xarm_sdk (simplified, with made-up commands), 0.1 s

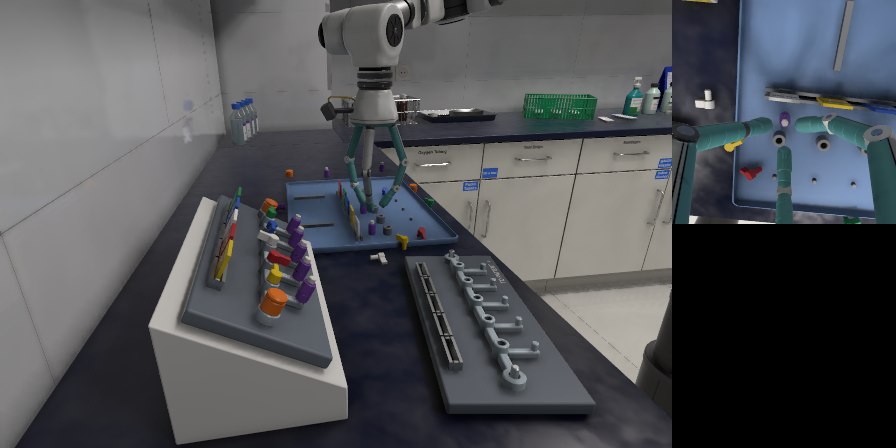R 470 -394 70, 0 0 -100, -69 -72 0, 26, tips 0 -20 200, 17 9 199, -17 10 199. Base. Camera 868 217 326, -43 -82 -38, -88 47 -2
arm.set_servo_cartesian([470.2, -394.2, 69.6, -179.9, -0.2, -44.0])
arm.set_gripper_position(128)
arm.move_thumb(0.0, -19.8, 199.7)
arm.move_index(17.1, 9.5, 199.0)
arm.move_middle(-16.6, 10.0, 199.1)
base.move(0.0, 0.0, 0.0)

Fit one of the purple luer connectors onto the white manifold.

arm.set_servo_cartesian([469.7, -394.2, 66.7, -180.0, -0.2, -42.0])
arm.set_gripper_position(130)
arm.move_thumb(0.0, -19.7, 199.3)
arm.move_index(17.4, 9.6, 199.1)
arm.move_middle(-16.9, 10.3, 199.2)
base.move(0.1, 0.1, 0.0)
